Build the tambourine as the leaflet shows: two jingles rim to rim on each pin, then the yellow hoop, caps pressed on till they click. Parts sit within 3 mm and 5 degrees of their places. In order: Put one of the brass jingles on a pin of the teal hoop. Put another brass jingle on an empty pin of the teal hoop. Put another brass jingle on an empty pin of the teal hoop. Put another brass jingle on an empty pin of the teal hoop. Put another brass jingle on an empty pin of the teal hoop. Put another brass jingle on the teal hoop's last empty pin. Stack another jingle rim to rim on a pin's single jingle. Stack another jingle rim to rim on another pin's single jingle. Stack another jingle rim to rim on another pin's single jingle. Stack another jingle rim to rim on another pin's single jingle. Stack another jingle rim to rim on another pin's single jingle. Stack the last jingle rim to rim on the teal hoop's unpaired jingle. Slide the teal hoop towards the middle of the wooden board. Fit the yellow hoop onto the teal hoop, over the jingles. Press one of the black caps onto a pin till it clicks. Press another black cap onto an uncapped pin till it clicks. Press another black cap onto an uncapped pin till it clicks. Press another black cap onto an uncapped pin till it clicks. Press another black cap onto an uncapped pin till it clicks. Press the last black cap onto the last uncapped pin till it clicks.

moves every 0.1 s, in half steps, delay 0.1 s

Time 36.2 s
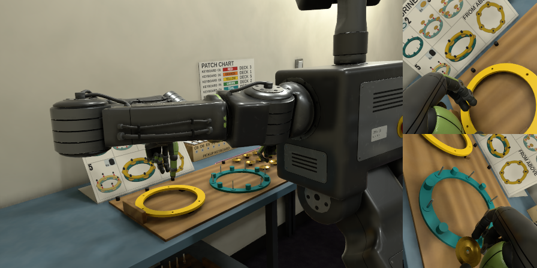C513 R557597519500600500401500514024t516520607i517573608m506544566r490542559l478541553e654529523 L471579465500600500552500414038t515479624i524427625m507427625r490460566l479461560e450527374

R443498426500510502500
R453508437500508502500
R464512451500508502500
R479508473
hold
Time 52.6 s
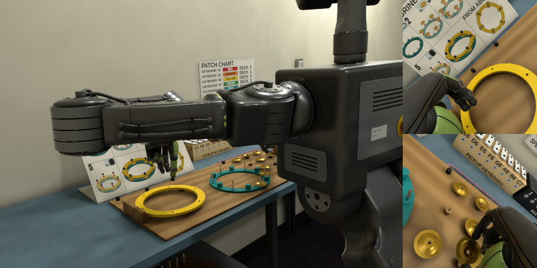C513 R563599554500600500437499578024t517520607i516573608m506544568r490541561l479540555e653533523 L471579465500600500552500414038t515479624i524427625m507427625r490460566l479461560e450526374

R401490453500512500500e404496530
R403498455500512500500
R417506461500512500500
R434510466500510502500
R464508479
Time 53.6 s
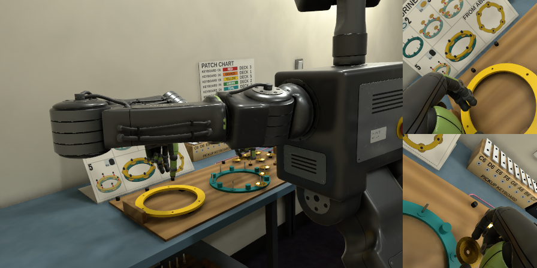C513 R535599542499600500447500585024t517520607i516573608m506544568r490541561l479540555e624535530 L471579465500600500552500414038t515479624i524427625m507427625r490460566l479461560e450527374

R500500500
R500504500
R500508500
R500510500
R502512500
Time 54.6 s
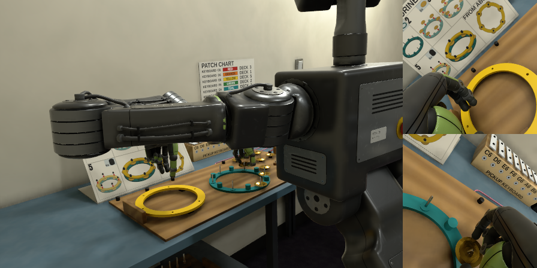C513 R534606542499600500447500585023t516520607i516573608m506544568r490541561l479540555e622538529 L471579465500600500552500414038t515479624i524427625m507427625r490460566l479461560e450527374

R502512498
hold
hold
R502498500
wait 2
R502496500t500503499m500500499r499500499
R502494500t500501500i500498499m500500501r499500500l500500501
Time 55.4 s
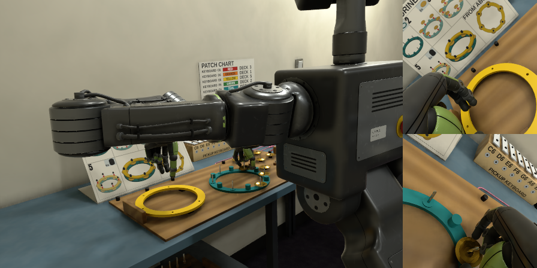C513 R534609542499600500447500585023t516520607i516573608m506544568r490541561l479540555e622539529 L471579465501600500552500414038t515479624i524427625m507427625r490460566l479461560e450526374

R502486500t499499500i500502499m500500504r500500502l500500502
R505476503t499497500i500504499m500500506
R507454521500498500500t499496500i500505500m500500505r500500502
R511442545500494498500t500497500r500500502l500500502
R516456572500490498500r500500502
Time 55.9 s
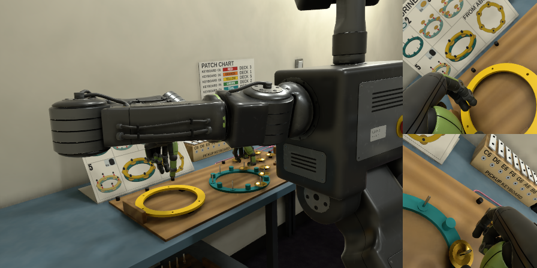C513 R535603544499600500447500585028t516518607i516576607m506543573r490541563l479540556e623536530 L471579465501600500552500414038t515479624i524427625m507427625r490460566l479461560e450526374

R521478594500490500500r500500502
R525492605500490500500r500500502e512490500
R525498605500490500500l500499501
R525504605502490500500r500499501
R522514598502490502500
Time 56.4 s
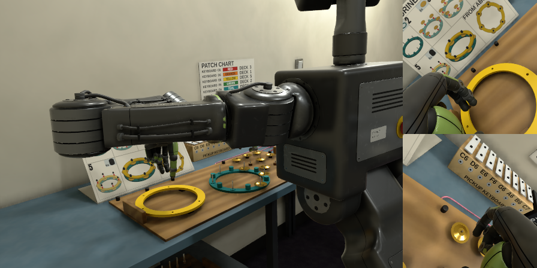C513 R540597569501600499439501580030t516516607i516578608m506543574r490541565l478540558e627533530 L471579465500600500552500414038t515479624i524427625m507427625r490460566l479461560e450526374

R516542570500492500500
R511564543500492500500l501500501
R507552517
R503524504
R502506498
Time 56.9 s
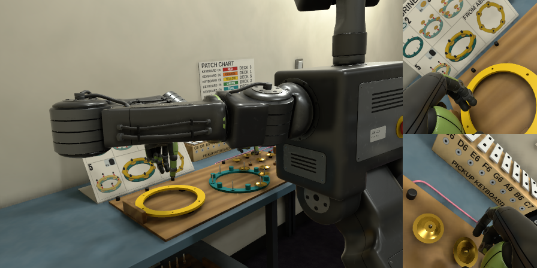C513 R544608586500600499434501575030t516516607i516578608m506543574r490540566l479539560e622540529 L471579465500600500552500414038t515479624i524427625m507427625r490460566l479461560e450526374

R501502496502500500500
R502500498
hold
Rt501505500i500495500
hold
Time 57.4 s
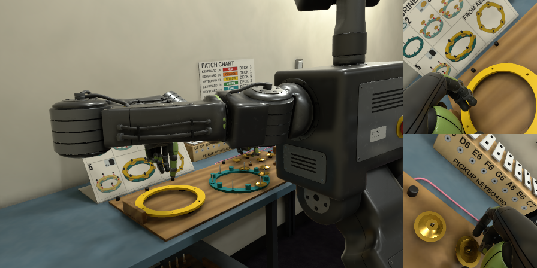C513 R543609586500600500434500575030t516516607i516578608m506543574r490540566l479539560e622541529 L471579465500600500552500414038t515479624i524427625m507427625r490460566l479461560e450526374

Ri500495500
Ri500495500
Rt499500499i500498499l500500499
Rt500502499i501497499m500500498r500501498l500500498
Rt500503499m500500497r500500497l500500497
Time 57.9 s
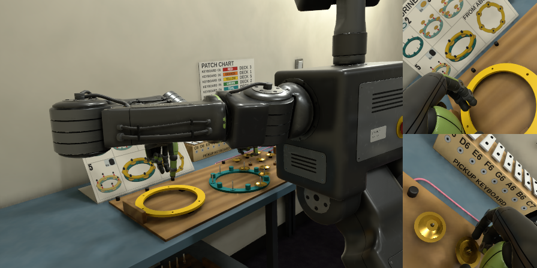C513 R543609586500600501434500575024t516519607i517573608m506543574r490540566l479539559e622541529 L471579465500600500552500414038t515479624i524427625m507427625r490460566l479461560e450526374

Rt501505499i501496499m500500497r500500497
Rt500504499m500500497r500500497l500500498
R500496498t500504499i500495499m500500497l500500498
R500492500
R502486500m500500498r500501498l500501498
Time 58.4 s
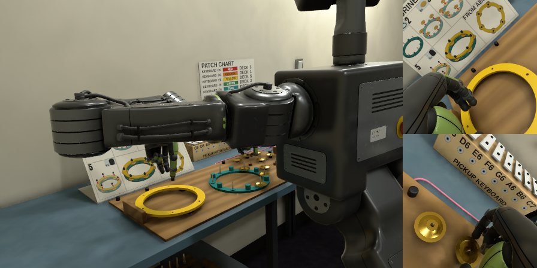C513 R543609586501600500434500575024t517520607i517573608m506544569r490540562l479539556e622541529 L471579465500600500552500414038t515479624i524427625m507427625r490460566l479461560e450526374

R501476496e500484502
R491456481e504472501
R478438465e501468504
R462452441500498500500e494476503
R449474421e484484501
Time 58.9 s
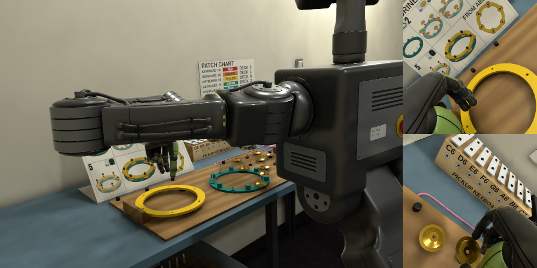C513 R540599581500600501434500575024t517520607i516573608m507544568r490541560l478540554e623535530 L471579465501600500552500414038t515479624i524427625m507427625r490460566l479461560e450526374

R441490410500498500500e472490501
R441496410e464494500
R443502410498498500500e461500498
R441494412e459500497
R443498412500496500500e448504494
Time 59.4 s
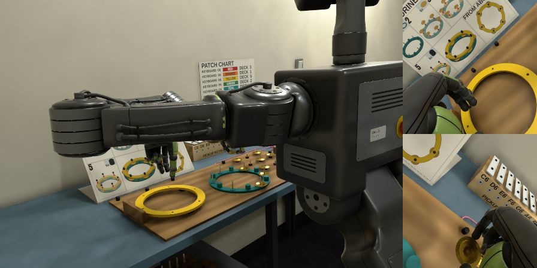C513 R524597557500600500432500574024t517520607i516573608m507544568r490541560l478540554e616533530 L471579465500600500552500414038t515479624i524427625m507427625r490460566l479461560e450526374

R445500414e446504493
R451506425e452502492
R464518441
R480506467
R496500488
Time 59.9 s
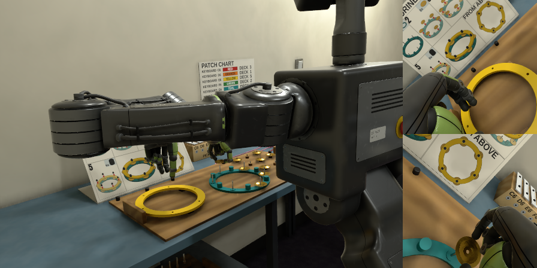C513 R511600538501600500431500573024t517520607i516573608m507544568r490541560l478540554e603534528 L471579464501600500552500414038t515479624i524427625m507427625r490460566l479461560e450526374

hold
hold
R502498500
hold
R502500500
R502504500
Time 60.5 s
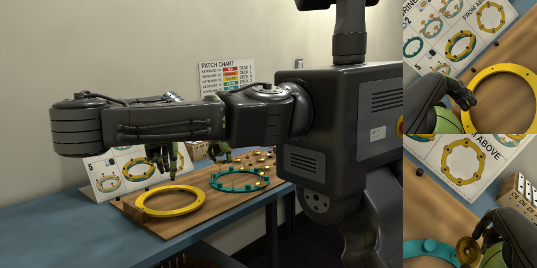C513 R511600538500600500431500573024t517520607i516573608m507544568r490541560l478540554e602534527 L471579465500600500552500414038t515479624i524427625m507427625r490460566l479461560e450526374

R502508500
R502510500
R502512500
R502514500
R502518500
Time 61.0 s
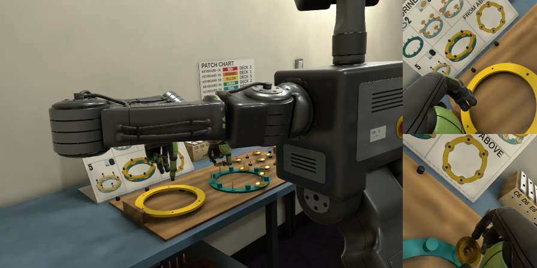C513 R510602538500600500431500573024t517520607i516573608m507544568r490541560l478540554e602536527 L471579465501600500552500414038t515479624i524427625m507427625r490460566l479461560e450526374

R504522499
R504522499
R502520500
R502514498
hold
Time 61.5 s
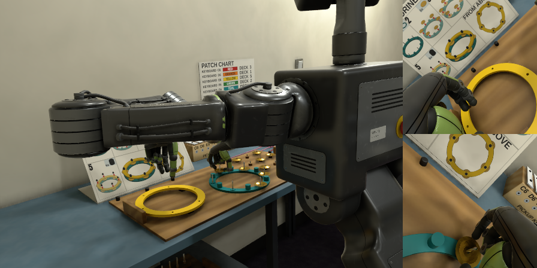C513 R510608538500600500431500573024t517520607i516573608m507544568r490541560l478540554e601540527 L471579465501600500552500414038t515479624i524427625m507427625r490460566l479461560e450526374

hold
hold
R502496500t500502499i500498499
R502494500t499500500i500499500
R502486500t499498500i500502500
R504476501t499495501i500504500
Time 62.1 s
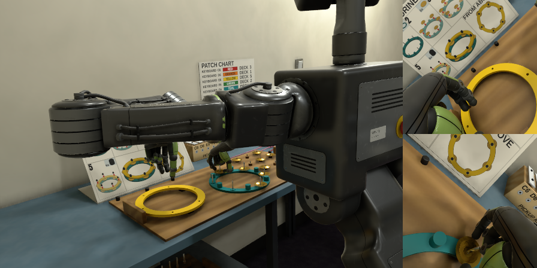C513 R510609538500600500431500573024t516520607i516573608m507544568r490541560l478540554e601540527 L471579465501600500552500414038t515479624i524427625m507427625r490460566l479461560e450526374

R518454511e519472507
R534440523t500498500i499503500m500500503r500500502l500500502e534462511
R555452542m500500504r500499504e559466513
R573478553m500500505r500499505l500500503e571484511
R583490559m500500504r500499503e578494508
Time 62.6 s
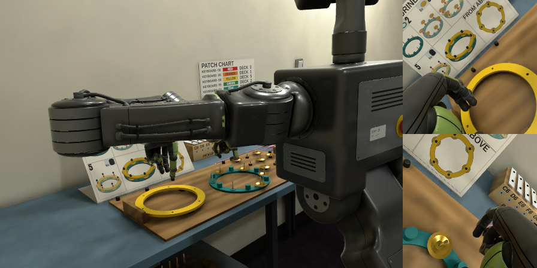C513 R519598544500600500431500573030t516516607i516577608m506543571r490541563l478540556e609533529 L471579464501600500552500414038t515479624i524427625m507427625r490460566l479461560e450526374

R583496561498502500500r500500502l500500502e576494504
R581500562e571496499 Le500500502
R581498562500502500500r500500501l501499502e568494497
R581496562
R585502561
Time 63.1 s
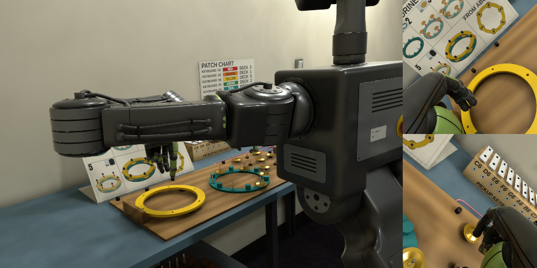C513 R541598561500600500432500574030t516516607i516577608m506543574r490540566l479540559e629531529 L471579465500600500552500414038t515479624i524427625m507427625r490460566l479461560e450526374

R583496559
R583500559500502500500
R579508560e539500490
R574520555
R553542538
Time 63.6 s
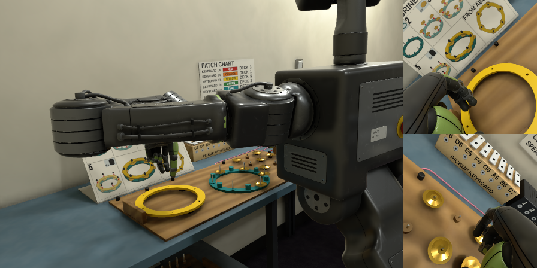C513 R562599578500600500433500574030t516516607i516577608m506543574r490540566l479539559e644532527 L471579465500600500552500414038t515479624i524427625m507427625r490460566l479461560e450526374

R532562521500502500500
R513546508
R504522501
hold
hold
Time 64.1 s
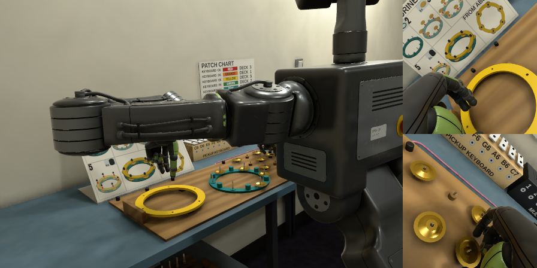C513 R568610582500600500434500575030t516516607i516577608m506543574r490540566l479539559e646537526 L471579465500600500552500414038t515479624i524427625m507427625r490460566l479461560e450526374

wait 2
Rt501505500i501495500
R500496498t501505499
Ri501495499
Rt500500499i500499499
Rt500501500i500497499m500500499r500500499l500500499
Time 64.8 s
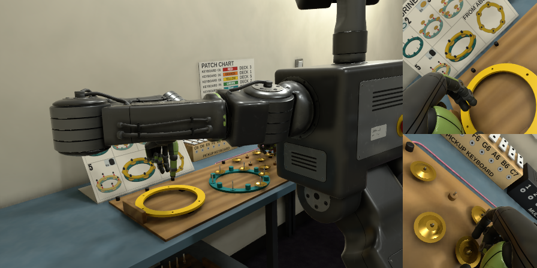C513 R568609582500600500434500575024t517520606i517573608m506543574r490540566l479539559e645537526 L471579465500600500552500414038t515479624i524427625m507427625r490460566l479461560e450526374

Rt500503500i500497499m500500497r500500497l500500498
Rl500500497
Rt500504499i501496499m500500497r500500497
Rt500503499i500497500m500500497r500500497l500500498
Rm500500497l500501498
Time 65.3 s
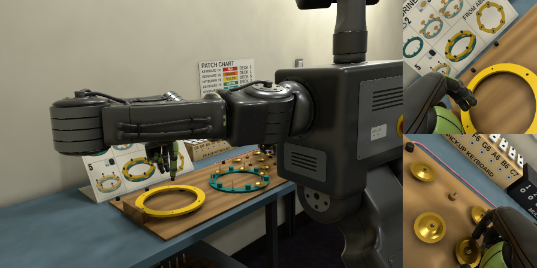C513 R568609582500600500434500575024t516520607i517573607m507544571r491540563l479540557e645537526 L471579465500600500552500414038t515479624i524427625m507427625r490460566l479461560e450526374

R502494498t500502499m500500497r499501498
R502492498l500501498
R502486500
R499478496
R487454484500498500500
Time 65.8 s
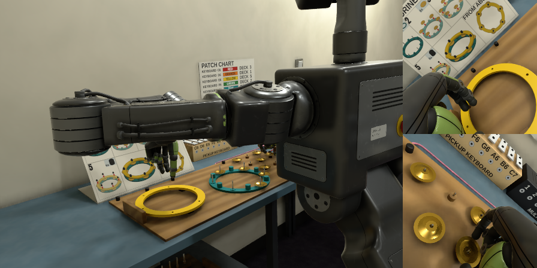C513 R568608582500600500434500575023t517520607i516573608m507544567r490541560l478541554e646536526 L471579465500600500552500414038t515479624i524427625m507427625r490460566l479461560e450526374

R471438468500496500500e498472502
R451450447500496500500e485476507
R434476430500496500500e475486508
R426492421500496500500e463498510
R426496421500496500500t500502499i501496498r500501499e457502511
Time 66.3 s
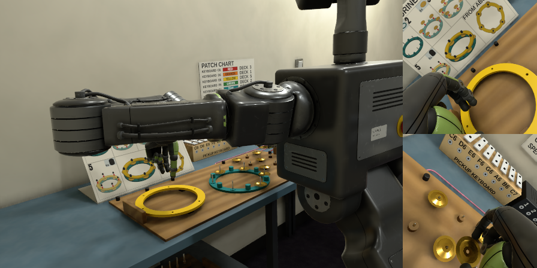C513 R558598572500600500431500573023t517520607i516573608m507544567r490541560l478541554e644531526 L471579465500600500552500414038t515479624i524427625m507427625r490460566l479461560e450526374

R424498421500496500500t500503499m500501499e445500513
R426498421500496500500t500504499i501494498r500501498l501500499
R426496421500494500500
R426498421
R426500421500496500500
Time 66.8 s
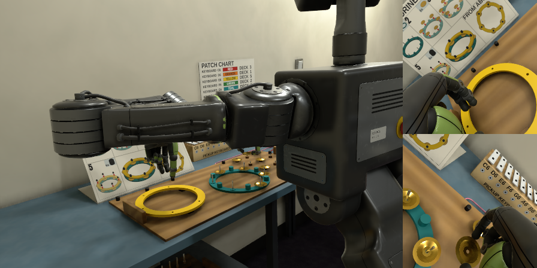C513 R538597551500600500429500570024t517520607i517573608m507545566r490542558l479541553e630532529 L471579465500600500552500414038t515479624i524427625m507427625r490460566l479461560e450526374

R427498423500496500500e423500500
R429496422500494500500e422498496
R429496422r500500501l500500501e418502491
R426500421500496502500e419508487
R429500422500496502500t499503499i500496499e416508481
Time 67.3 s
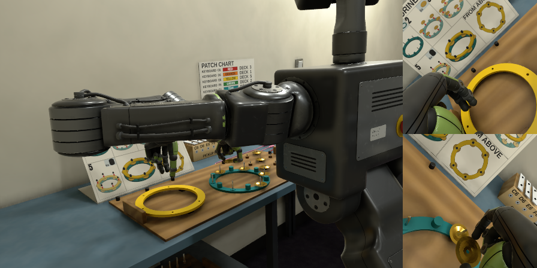C513 R517597530500600500426500567024t517520607i517573608m507545566r490542558l479541553e609533529 L471579465501600500552500414038t515479624i524427625m507427625r490460566l479461560e450526374

R440506433500496500500
R453512447500496500500i501496499m500500501
R475508472
R494502491
hold
